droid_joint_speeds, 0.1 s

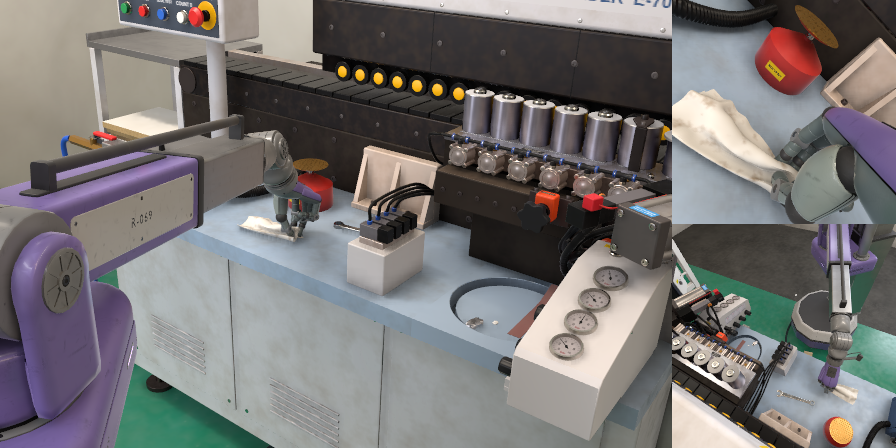R joints -68 81 224 -12 -47 21, 366 735 49, -3 -3 -100, 61 79 -4, 1, tips 17 45 116, 22 62 121, 6 61 120, -8 30 74, -17 31 65. Torso joints 491. Camera 297 -590 669, 11 90 -41, 99 -11 2

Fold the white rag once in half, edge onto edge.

[0.00, -0.01, 0.005, 0.00, 0.01, 0.01, 0.90, -0.004, -0.020, 0.011, 0.007, 0.014, 0.005, -0.002, 0.016, 0.016, 0.001, -0.003, -0.009, 0.000, -0.007, -0.012, 0.000]
